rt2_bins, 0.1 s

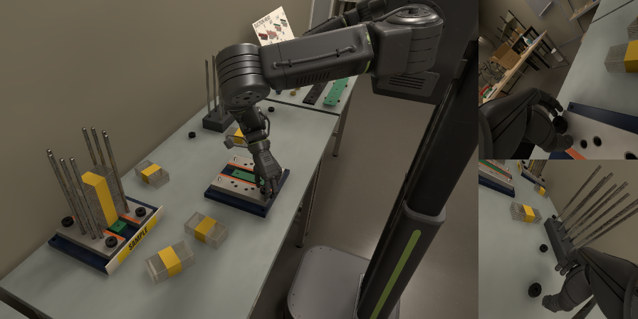R 497 -310 88, 0 0 -100, 78 63 0, 45, tips 13 11 105, 17 69 105, 3 69 105, -11 69 102, -23 71 91. L 323 233 56, 0 0 -100, 81 -59 0, 40, tips 12 -12 104, 20 -66 106, 5 -65 105, -8 -33 55, -18 -33 48. Base. Camera 103 882 691, 33 -72 -61, -91 -42 1

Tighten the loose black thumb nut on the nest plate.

0 128 128 128 128 128 128 111 128 128 128 128 128 128 128 128 128 128 128 128 128 128 128 127 127 128 128 128 143 128 128 128 128 128 128 128 128 128 128 128 128 128 128 128 129 128 128 128
